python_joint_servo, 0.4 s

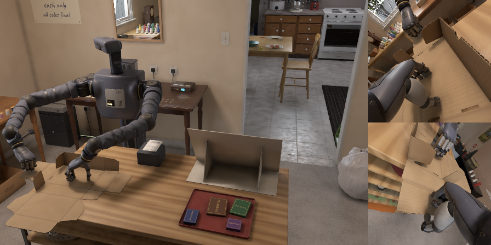R joints 80 52 -88 74 115 -55 -58, 614 -277 4, 8 -1 -100, 39 92 2, 8, tips 16 19 107, 21 42 64, 6 44 74, -10 41 65, -21 39 60. L joints 79 14 -78 50 107 -68 -59, 642 15 17, 2 -1 -100, -4 100 -1, 62, tips 15 -8 124, 21 -85 126, 4 -86 125, -12 -86 122, -28 -88 109. Torso joints 650. Base. Camera 1844 808 945, -88 -20 -43, -21 98 -3
right.servo_j([1.405, 0.915, -1.542, 1.296, 2.010, -0.962, -1.004])
right.gripper.move(0.008)
right.move_thumb(0.016, 0.019, 0.107)
right.move_index(0.021, 0.042, 0.064)
right.move_middle(0.006, 0.044, 0.074)
right.move_ring(-0.010, 0.041, 0.065)
right.move_little(-0.021, 0.039, 0.060)
left.servo_j([1.381, 0.238, -1.366, 0.870, 1.873, -1.188, -1.033])
left.gripper.move(0.062)
left.move_thumb(0.015, -0.008, 0.124)
left.move_index(0.021, -0.085, 0.126)
left.move_middle(0.004, -0.086, 0.125)
left.move_ring(-0.012, -0.086, 0.122)
left.move_little(-0.028, -0.088, 0.109)
torso.move(0.650)
base.move(0.000, 0.000, 0.000)

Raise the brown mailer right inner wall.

right.servo_j([1.357, 0.947, -1.451, 1.305, 2.127, -0.941, -1.093])
right.gripper.move(0.006)
right.move_thumb(0.016, 0.021, 0.106)
right.move_little(-0.021, 0.039, 0.059)
left.servo_j([1.348, 0.219, -1.373, 0.825, 1.872, -1.180, -1.072])
left.gripper.move(0.047)
left.move_thumb(0.017, -0.019, 0.125)
left.move_index(0.021, -0.083, 0.126)
left.move_middle(0.004, -0.089, 0.126)
left.move_little(-0.027, -0.089, 0.110)
torso.move(0.648)
